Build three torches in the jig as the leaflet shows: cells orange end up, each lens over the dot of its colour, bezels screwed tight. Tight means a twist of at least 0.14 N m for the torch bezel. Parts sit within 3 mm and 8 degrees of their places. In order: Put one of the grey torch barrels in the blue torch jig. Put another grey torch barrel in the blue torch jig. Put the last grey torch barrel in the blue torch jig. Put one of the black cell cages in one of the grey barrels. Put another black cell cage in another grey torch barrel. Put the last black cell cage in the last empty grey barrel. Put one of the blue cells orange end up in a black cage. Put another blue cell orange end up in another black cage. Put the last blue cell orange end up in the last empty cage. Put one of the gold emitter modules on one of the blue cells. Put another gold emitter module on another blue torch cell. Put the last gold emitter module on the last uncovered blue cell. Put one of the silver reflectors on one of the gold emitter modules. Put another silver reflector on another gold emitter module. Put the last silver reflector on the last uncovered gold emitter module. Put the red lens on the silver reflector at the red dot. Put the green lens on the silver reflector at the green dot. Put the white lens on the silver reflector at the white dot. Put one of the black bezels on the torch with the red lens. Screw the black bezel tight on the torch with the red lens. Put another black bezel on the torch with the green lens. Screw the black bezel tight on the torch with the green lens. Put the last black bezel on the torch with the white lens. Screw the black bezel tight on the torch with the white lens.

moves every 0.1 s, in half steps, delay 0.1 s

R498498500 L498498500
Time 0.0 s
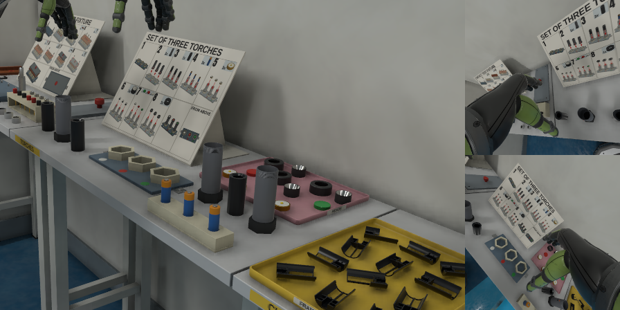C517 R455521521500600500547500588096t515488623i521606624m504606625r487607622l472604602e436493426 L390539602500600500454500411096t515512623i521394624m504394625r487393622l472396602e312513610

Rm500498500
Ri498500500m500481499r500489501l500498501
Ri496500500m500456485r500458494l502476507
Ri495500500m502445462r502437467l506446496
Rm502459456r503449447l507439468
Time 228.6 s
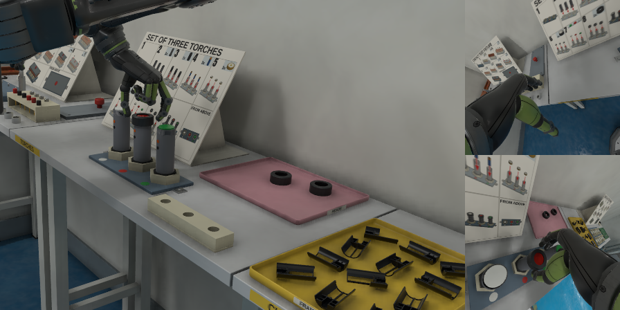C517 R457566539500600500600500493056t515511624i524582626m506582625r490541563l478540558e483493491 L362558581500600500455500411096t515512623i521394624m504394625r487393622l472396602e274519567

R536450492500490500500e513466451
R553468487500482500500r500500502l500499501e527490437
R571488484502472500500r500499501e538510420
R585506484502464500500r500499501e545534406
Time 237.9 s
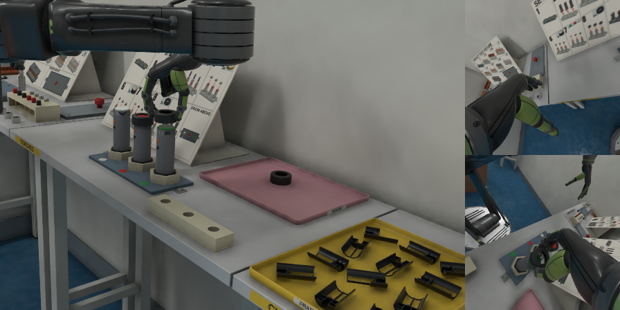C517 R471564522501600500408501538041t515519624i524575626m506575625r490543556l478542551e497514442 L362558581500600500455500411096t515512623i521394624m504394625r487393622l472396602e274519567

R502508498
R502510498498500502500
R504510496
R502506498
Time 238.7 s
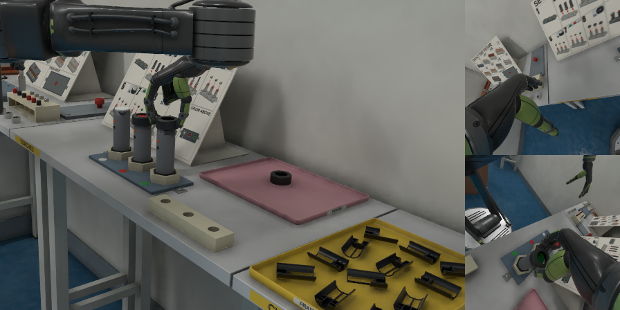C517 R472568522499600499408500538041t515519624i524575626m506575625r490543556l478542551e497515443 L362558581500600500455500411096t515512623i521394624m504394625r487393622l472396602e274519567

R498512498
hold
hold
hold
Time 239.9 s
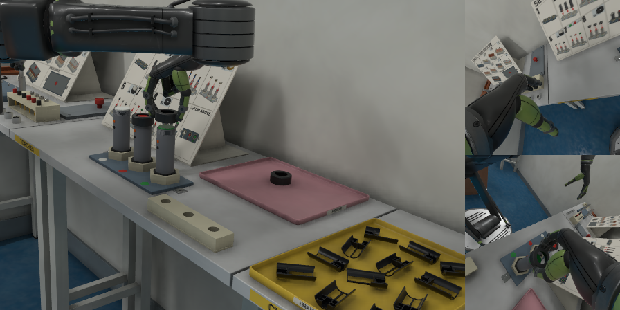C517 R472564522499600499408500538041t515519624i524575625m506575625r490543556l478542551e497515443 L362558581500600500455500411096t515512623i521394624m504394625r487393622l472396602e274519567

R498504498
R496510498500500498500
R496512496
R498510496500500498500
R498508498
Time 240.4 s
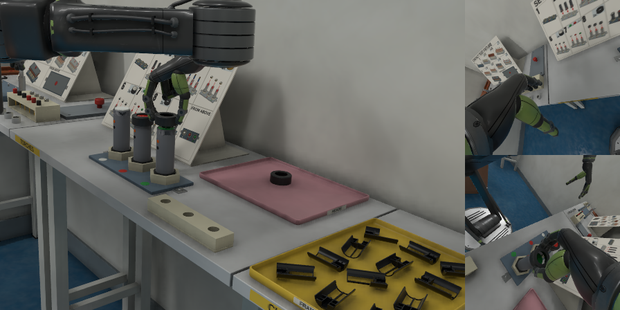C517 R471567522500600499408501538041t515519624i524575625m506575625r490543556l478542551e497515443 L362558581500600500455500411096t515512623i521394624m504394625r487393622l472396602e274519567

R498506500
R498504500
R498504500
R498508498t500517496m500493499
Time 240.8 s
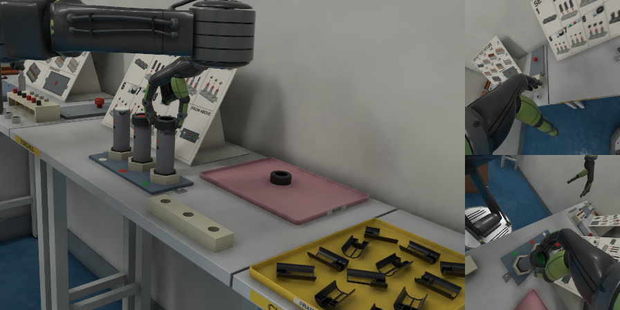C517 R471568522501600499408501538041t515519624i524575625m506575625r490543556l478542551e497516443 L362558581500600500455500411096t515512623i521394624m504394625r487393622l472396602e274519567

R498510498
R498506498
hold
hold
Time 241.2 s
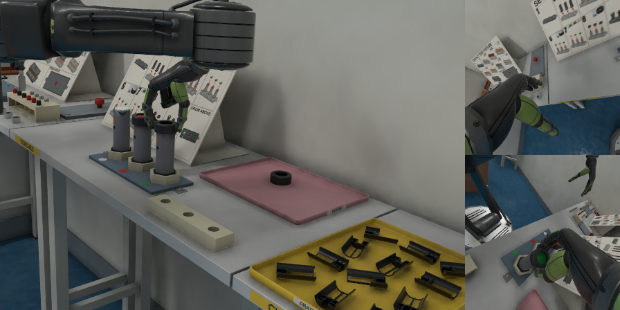C517 R471570522501600499408501538041t514519624i524575626m506575625r490543556l478542551e497516443 L362558581500600500455500411096t515512623i521394624m504394625r487393622l472396602e274519567

R498498498
R498500498
R498502498500506500500
R500502498502534500500
R500502498504564500500
R500502496502582500500t503517497
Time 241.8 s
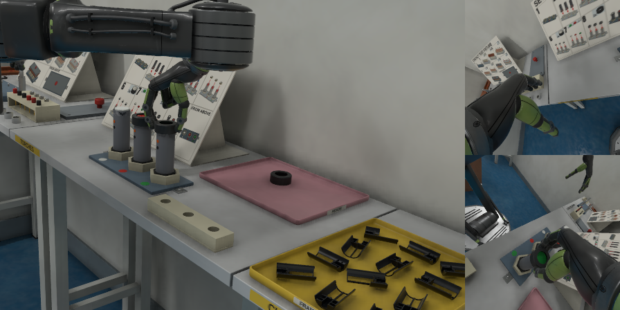C517 R471571522501600500420501560041t514519624i524575626m506575625r490543556l478542551e496517436 L362558581500600500455500411096t515512623i521394624m504394625r487393622l472396602e274519567

R498502496502588502500
R498502498502588502500
R498502498500582500500
R498502498500556500500
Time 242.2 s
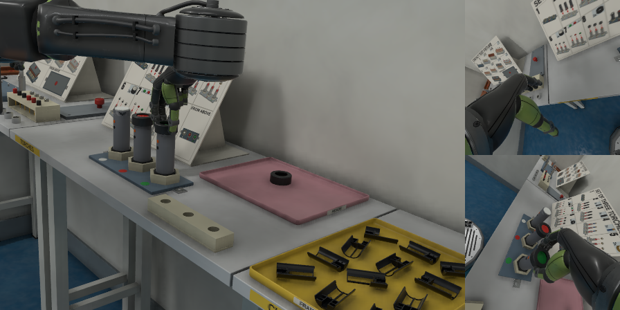C517 R471571522501600500472500596041t514519624i524575626m506575625r490543556l478542551e493518426 L362558581500600500455500411096t515512623i521394624m504394625r487393622l472396602e274519567

hold
R498502498500506500500
hold
hold
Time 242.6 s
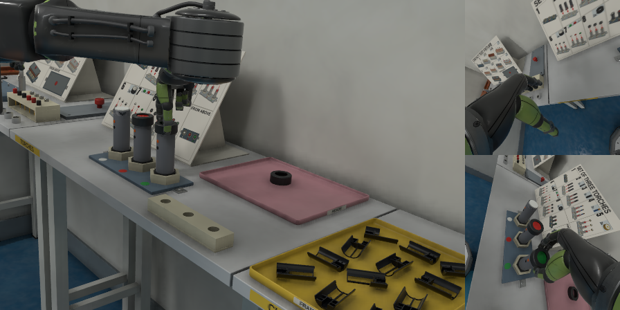C517 R471571522500600500483500598041t514519624i524575626m506575625r490543556l478542551e493518425 L362558581500600500455500411096t515512623i521394624m504394625r487393622l472396602e274519567

R498502498500530500500
R498502498500560500500
R498502498500574502500t504517497
R498502498500578502500
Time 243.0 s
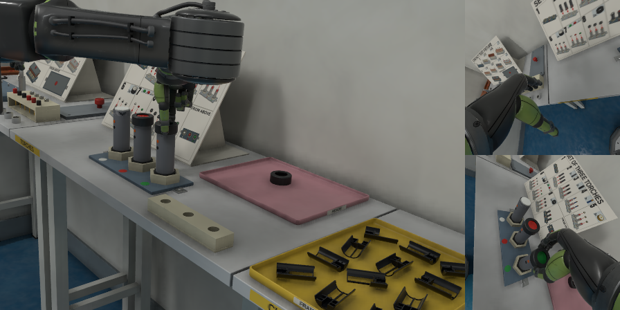C517 R471571522500600500519500598041t514519624i524575626m506575625r490543556l478542551e494518426 L362558581500600500455500411096t515512623i521394624m504394625r487393622l472396602e274519567

R498504498498584500500
R498504498498590500500e521490589 Le500500502
R498504498498594500500
R498504498498594500500
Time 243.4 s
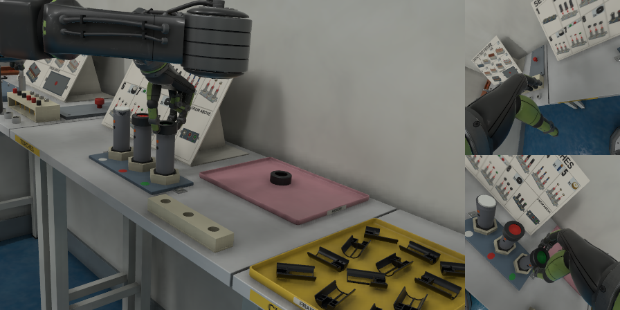C517 R471571522500600501575500566041t516520624i524575626m506575625r490543556l478542551e497517443 L362558581500600500455500411096t515512623i521394624m504394625r487393622l472396602e274519567

R498504498498596500500
R498504498498594500500e492484615
R498504498498594500500e485458603
R498504496496594500500e477442593
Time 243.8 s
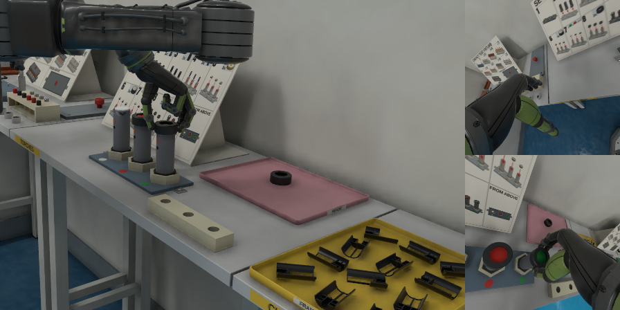C517 R471571522499600502600500509041t516520624i524575626m506575625r490543556l478542551e497512466 L362558581500600500455500411096t515512623i521394624m504394625r487393622l472396602e274519567

R498504496496586500500e474438573
R500504496498576500500t501515497i499491498e473444555
R500502494498552500500t500507499i500496499m500497499e480458533
R500500494498522500500t500499500i500501500m500501500
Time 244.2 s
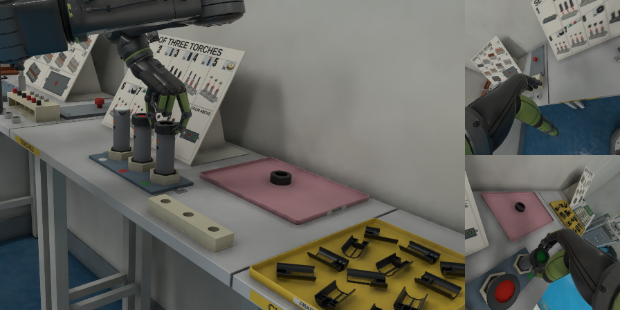C517 R471570522500600501587500451041t516520624i524575625m506575625r490543556l478542551e492500478 L362558581500600500455500411096t515512623i521394624m504394625r487393622l472396602e274519567

R500500496500482500500t500497500i500503500m500503500e496478496
R500502496500444500500t500496500i500505500m500504500
R500500496500416500500t499494500i499506500m500506500r500499502l500499502
R500498498500402500500i499504500m500504500r500498506l501497503
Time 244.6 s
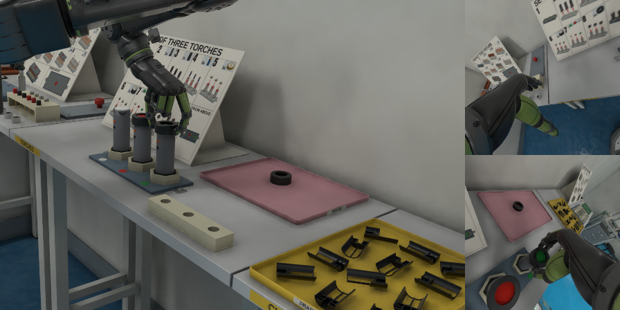C517 R471571522500600500598500483050t516515624i524580625m506580625r490542556l478541551e493498473 L362558581500600500455500411096t515512623i521394624m504394625r487393622l472396602e274519567

R500496498500396500500r500499504l501498505
R500496498502394500500r500498504
R500498498502396500500r500499505l500500502
R500498498502400500500l500500502
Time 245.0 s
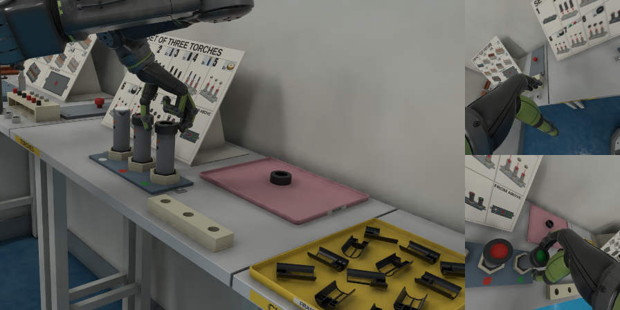C517 R471571522500600500587500550055t516512624i523582625m506582625r490540561l479539556e497504449 L362558581500600500455500411096t515512623i521394624m504394625r487393622l472396602e274519567

R500498498502406500500r500501503
R500496498502414500500r500500502l500500502
R500496500502418500500r500500501
R500498500502420500500l500500502
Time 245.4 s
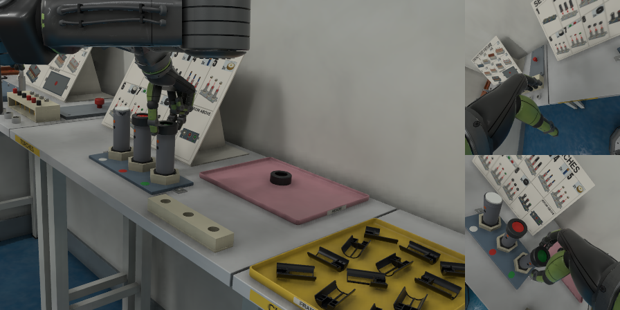C517 R471571521501600499534500594055t516512624i523582625m506582625r490540566l478539558e494514428 L362558581500600500455500411096t515512623i521394624m504394625r487393622l472396602e274519567

R502498500500424502500
R502498502500426502500l501500501
R502496502502424502500
R500496500502424500500
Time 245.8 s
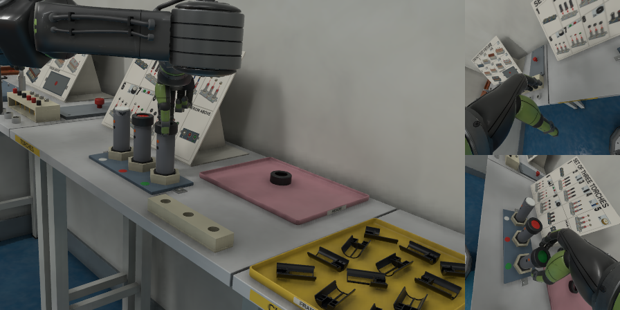C517 R471571522500600500469500595055t516512624i523582625m506582625r490540566l479539560e494515426 L362558581500600500455500411096t515512623i521394624m504394625r487393622l472396602e274519567

R500498500502422500500
R498500500500412500500e517494555
R498498500500404500500
R498500500500398500500
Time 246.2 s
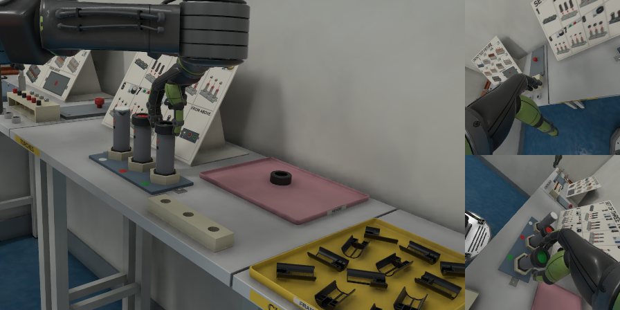C517 R471571522500600500423500564055t516512624i523582625m506582625r490540566l479539560e497514438 L362558581500600500455501411096t515512623i521394624m504394625r487393622l472396602e274519567

R498498502502394500500i500499500e509484594
R498498500500394500500
R498498498500396498500t499508500i500493500m500493500e497486594
R498498498500406498500t500503500i500499500m500499500
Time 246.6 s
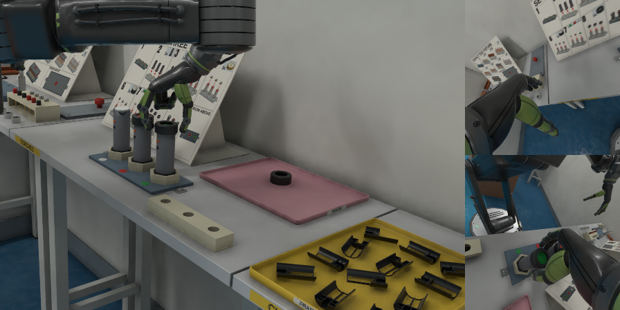C517 R471571522499600501402500480053t515513624i523580625m506580625r490540566l479539560e498511458 L362558581500600500455500411096t515512623i521394624m504394625r487393622l472396602e274519567

R500498498500422498500t500508500i500497500m500497500r500500499l500500499
R500500498500456498500t500499500i500495500m500495500r500500501l500500501e492490540
R500500498500494498500i500495500m500495500r500500501l500500501
R500500496500536498500i500495500m500495500l500500501
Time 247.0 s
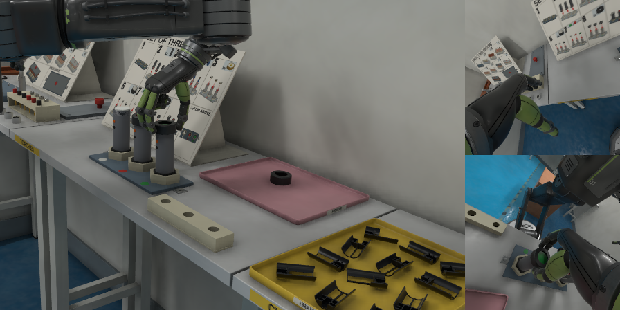C517 R471571522500600501416500447045t515516624i523576625m506576625r490540566l479539560e496509466 L362558581500600500455500411096t515512623i521394624m504394625r487393622l472396602e274519567

R500500496500570498500t500505500i500499500m501500500r500500499l500500499
R500498498500592500500t501512499i500497499m500497499r500500497l500500498
R500498498500602502500t501518497i500494499m500494498l501500497e503506412
R500498498500606500500t501517497i499493498m499492497r500500497
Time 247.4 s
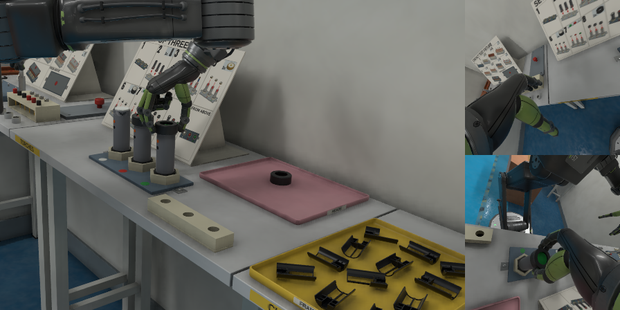C517 R471571522500600500400500509041t515518624i524574625m506575625r490540564l479539558e498511451 L362558581500600500455500411096t515512623i521394624m504394625r487393622l472396602e274519567

R500496498500606500500t502517497i499491498m500490497r500500497l501501497
R500496498502602500500i499490498m500489497r500500497
R498496498502598500500i499491499r500500497l500500498
R498496498502590500500r500500497l500500498
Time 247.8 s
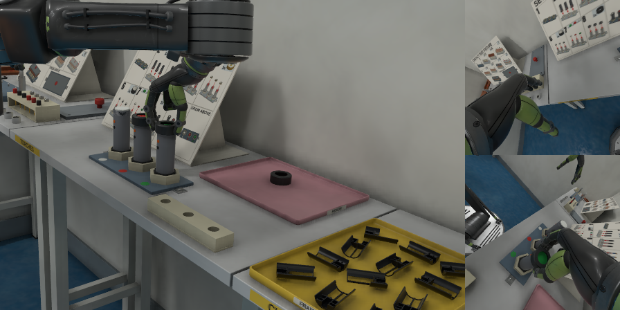C517 R471572522500600499429501570040t515518624i524573625m506574625r490540561l479540555e495515432 L362558581500600500455500411096t515512623i521394624m504394625r487393622l472396602e274520567

R498496498502580500500
R498498498500576500500r500501497l500501498
R498498498500576500500
R498498498500576498500
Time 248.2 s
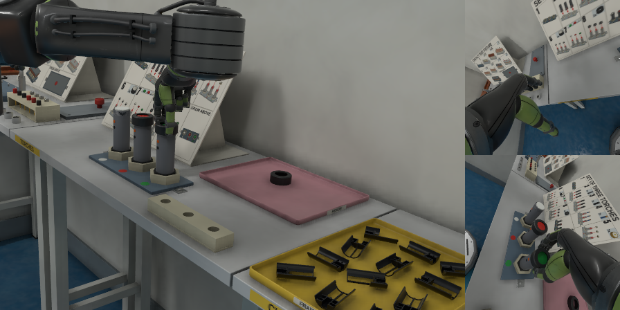C517 R471572522500600500483500598040t515518624i524573625m506574625r490540558l479540553e493518425 L362558581500600500455500411096t515512623i521394624m504394625r487393622l472396602e274520567

R498498498500578498500m499491498r500501499l500501498e505490520
R498498498500582500500
R498498500500584500500
R498500500498590500500r499501499
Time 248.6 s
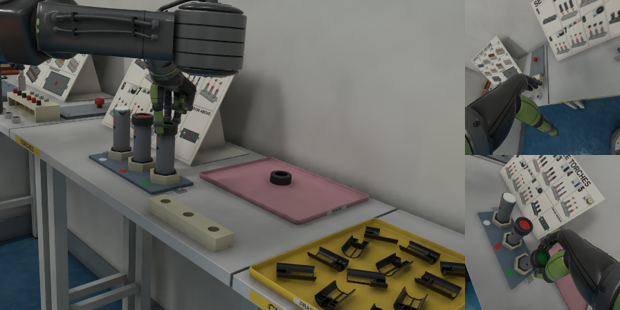C517 R471571522500600501549499587040t515518624i523573625m506574625r490541557l478541551e495515432 L362558581500600500455500411096t515512623i521394624m504394625r487393622l472396602e274519567

R498500500498598500500e518466617
R498500498498604500500
R500500498496608500500
R498500498496608500500e486478625
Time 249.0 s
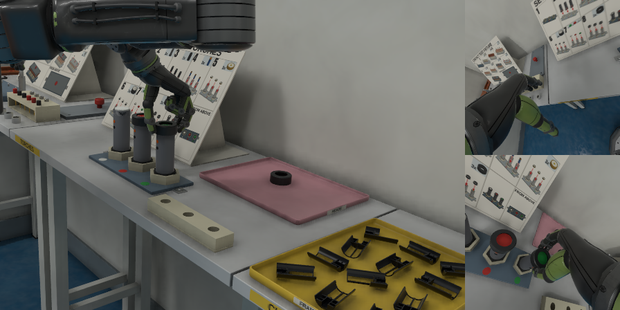C517 R471571522500600502593499538040t515518624i523573625m506574625r490542556l478541551e497510458 L362558581500600500455500411096t515512623i521394624m504394625r487393622l472396602e274519567

R496500496496606500500e474456612
R498500496496598500500e470444586
R498500496496588500500t502516498i499492499r500501500e471456566
R498498496498560500500t501507499i500497499m500496499e482474537
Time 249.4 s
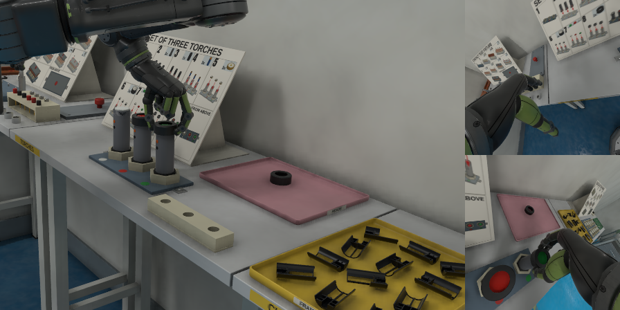C517 R471571522500600501593500463040t515518624i523573625m506574625r490542556l478541551e492500477 L362558581500600500455500411096t515512623i521394624m504394625r487393622l472396602e274519567

Rt500499500i500501500m500501500r500499500
R500498496t499497500i500503500m500503500r500499500
Rt499496500i500504500m500505500
Rt499494500i500508500m500507500r500499502l500499502
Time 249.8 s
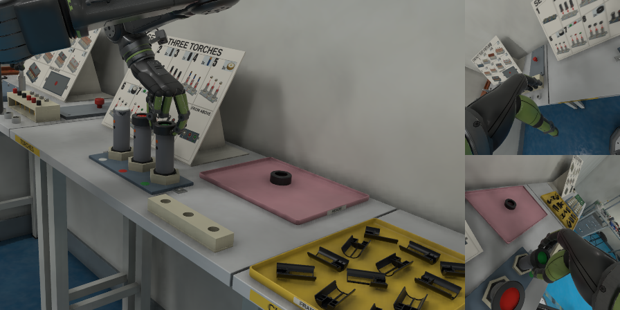C517 R471571522500600500585500447046t515515625i524576625m506577625r490542556l478541551e491499479 L362558581500600500455500411096t515512623i521394624m504394625r487393622l472396602e274519567

R500498500t500496500i500506500m500505500r500499506l501498505
Rl500499504
hold
R500498498500476500500r500500502l500500502
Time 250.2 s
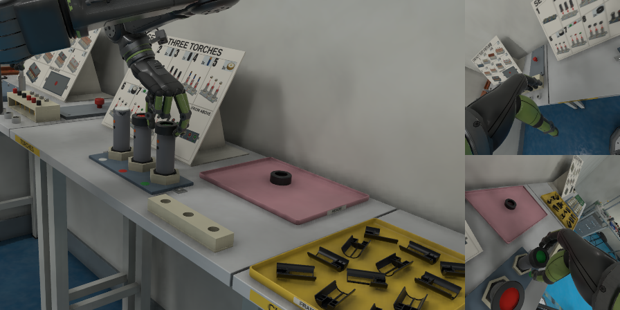C517 R471571522500600500585500447056t515511625i524582625m506582625r490541562l478540555e491499479 L362558581500600500455500411096t515512623i521394624m504394625r487393622l472396602e274519567

R500498498500444500500r500500502
R500498496500418500500r500500502
R500498496500402500500t500501500r500500502l500500502e520500427
R500496498502394500500r500500502
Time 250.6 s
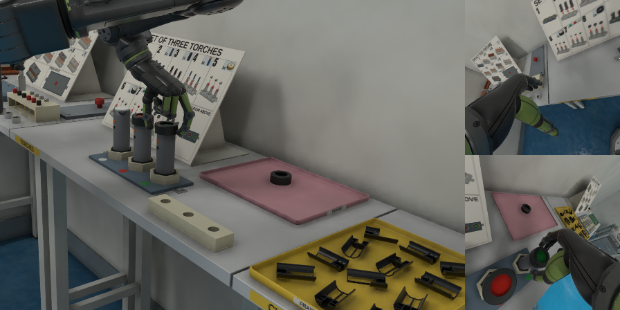C517 R471571522500600500600500502056t515511624i524582625m506582625r490541564l478540557e494499469 L362558581500600500455500411096t515512623i521394624m504394625r487393622l472396602e274519567

R498498498502394502500
R498498498500396500500l501500501
R500498498502400500500
R500496498502406500500
